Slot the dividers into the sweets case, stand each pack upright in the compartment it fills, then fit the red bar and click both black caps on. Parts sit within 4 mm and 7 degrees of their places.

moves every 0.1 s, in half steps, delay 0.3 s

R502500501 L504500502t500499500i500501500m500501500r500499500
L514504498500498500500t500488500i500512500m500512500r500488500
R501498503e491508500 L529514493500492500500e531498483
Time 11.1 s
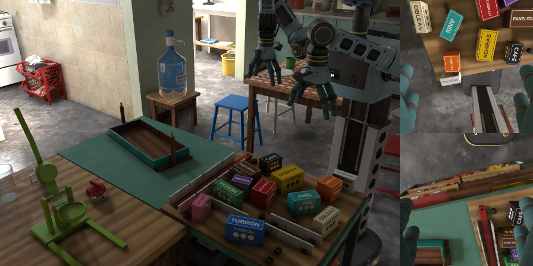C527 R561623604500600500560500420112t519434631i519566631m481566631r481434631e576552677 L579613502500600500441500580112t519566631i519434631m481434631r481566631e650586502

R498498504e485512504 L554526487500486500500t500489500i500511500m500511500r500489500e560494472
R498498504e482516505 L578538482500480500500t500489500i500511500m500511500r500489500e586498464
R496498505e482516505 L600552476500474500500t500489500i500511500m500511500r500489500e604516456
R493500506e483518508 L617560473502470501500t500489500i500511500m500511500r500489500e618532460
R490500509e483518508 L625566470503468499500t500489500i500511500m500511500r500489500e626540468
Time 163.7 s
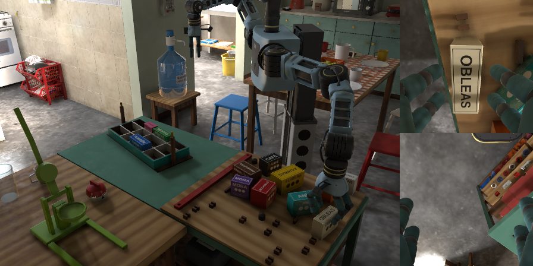C527 R492623715500600500500500400112t519434631i519566631m481566631r481434631e553562761 L586681461500600500435500576049t519533631i519467631m481467631r481533631e605605532

hold
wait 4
L503498503
hold
hold
hold
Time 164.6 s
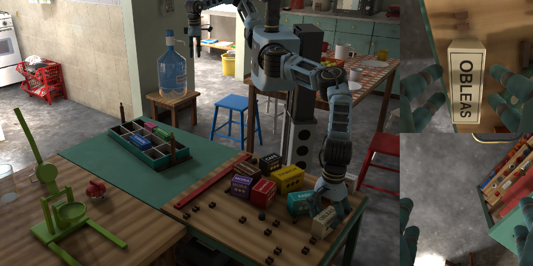C527 R492623715500600500500500400112t519434631i519566631m481566631r481434631e553562761 L586683461501600500435500576049t519533631i519467631m481467631r481533631e604606532

Lt500495500i500506500m500506500r500495500
Lt500488500i500512500m500512500r500488500
Li500512500m500512500
Li500507500m500508500
Li500506498m500506498r500495499
Lt499491497i500516495m500515495r500486496
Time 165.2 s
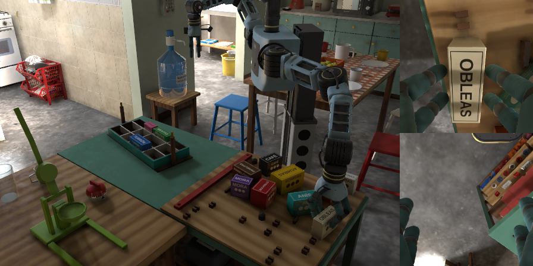C527 R492623715500600500500500400112t519434631i519566631m481566631r481434631e553562761 L586683461501600500435500576032t519524631i519475631m481475631r481525631e604606532

Lt499485494i500525490m500524490r500477491
Lt500484494r500476490
Lt500485495m500523491r500478491
Lt500486495
L501494503
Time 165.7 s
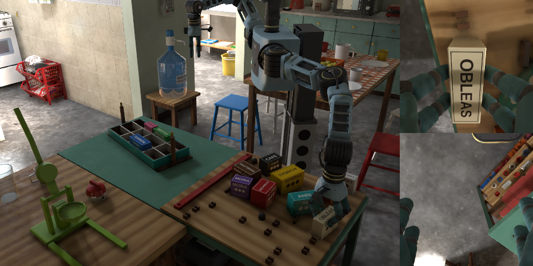C527 R492623715500600500500500400112t519434631i519566631m481566631r481434631e553562761 L586683461501600500435500576028t519522630i519478631m481478630r481522630e604606532

L502478501
L498458504
L487434514500496500500
L474416530500492500500e529464519
L458416547500486500500e534462526
L442428562498482499500e531460524
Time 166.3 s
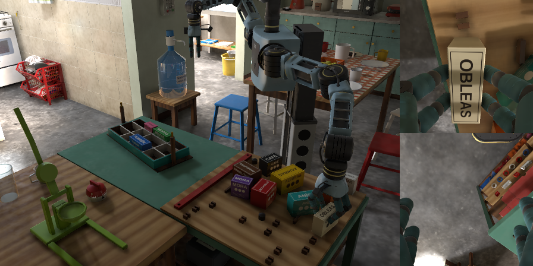C527 R492623715500600500500500400112t519434631i519566631m481566631r481434631e553562761 L585677461501600500434500575028t519522630i519478631m481478630r481522630e606603533

L426456579499478497500e526464525
L411478594501472498500
L399492606501468498500
L394498613503466499500
L393500619503466499500
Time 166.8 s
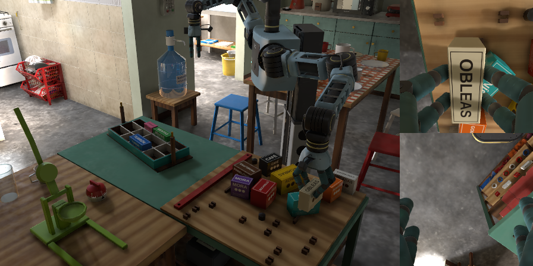C527 R492623715500600500500500400112t519434631i519566631m481566631r481434631e553562760 L572664475502600499424503565028t519522630i519478631m481478630r481522630e612594538

L393500619503466499500e481492487
L395500620503466499500e473496482
L396500618501466498500e466504474
L397500621503468499500
L397500621503468499500
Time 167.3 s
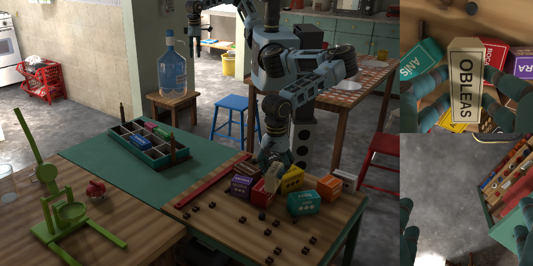C527 R492623715500600500500500400112t519434631i519566631m481566631r481434631e553562760 L546664502505600499409505542028t518522630i519478631m481478630r481522630e610590537

L399500621503466499500
L398500623503466499500
L400500624503466499500
L401500625503466497500
L402500623503466497500
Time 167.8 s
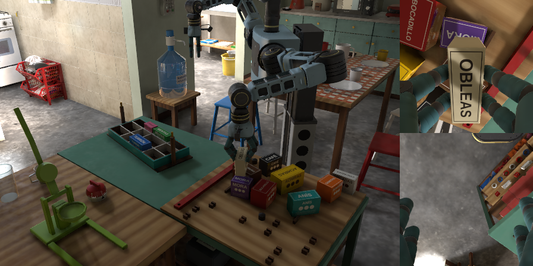C527 R492623715500600500500500400112t519434631i519566631m481566631r481434631e553562761 L525664525506600501402506520028t518521630i519478631m481478630r481522630e596592529

L402498623503466499500
L404498624503466499500
L406498625503466499500
L407500627503468499500
L408500625503468499500e362550535
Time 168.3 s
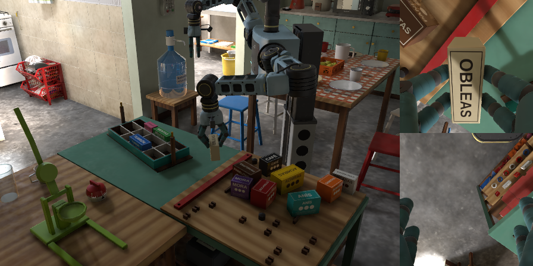C527 R491623715500600500500500400112t519434631i519566631m481566631r481434631e553562761 L503664552508600504401509494028t518521630i519478631m481478630r481522630e569602522

L407498627503466499500
L408498625502466501500
L410498626502466501500
L411498627502468501500
L414498626502468501500
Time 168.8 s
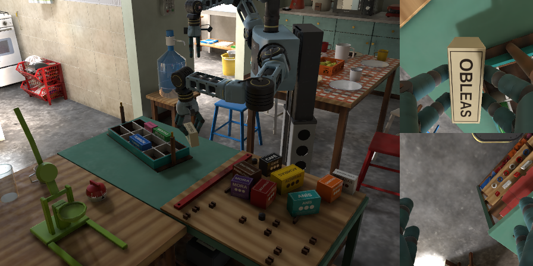C527 R491623716500600500500500400112t519434631i519566631m481566631r481434631e554562761 L481665579509599507405511469028t518521630i519478631m481478630r481522630e538613531

L418498621504468502500
L426500609504470502500
L437500593504474502500
L453500571502480501500
L467498551501486503500i499524490m499523491r499478491
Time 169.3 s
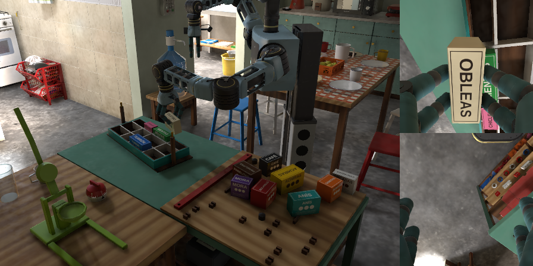C527 R491623716500600500500500400112t519434631i519566631m481566631r481434631e554562761 L462664607508599511416513448028t518521630i519478631m481478630r481522630e516617551

L481498529
hold
hold
hold
hold
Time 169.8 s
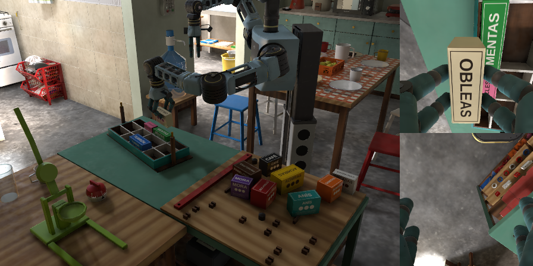C527 R492623716500600500500500400112t519434631i519566631m481566631r481434631e554562761 L454665618507599512421513440027t518521630i519478631m481478630r481522630e509617562

L501498498i499524490m499523491r499478491
Li499524490m499523491r499478491 B503497500
Li499524490m499523491r499478491 B511490500
Li499524490m499523491r499478491 B523480500
Li499524490m499523491r499478491 B534472500
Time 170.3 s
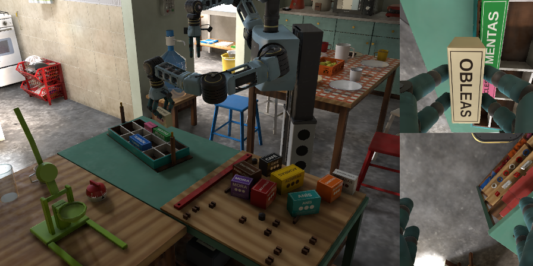C527 R491623716500600500500500400112t519434631i519566631m481566631r481434631e553562761 L454664618506599513421513440027t518521630i519478631m481478630r481522630e509617562

Li499524490m499523491r499478491 B540466500
Li499524490m499523491r499478491 B542464499
Li499524490m499523491r499478491 B540465499
Li499524490m499523491r499478491 B534471500
Li499524490m498523491r498478491 B523480500
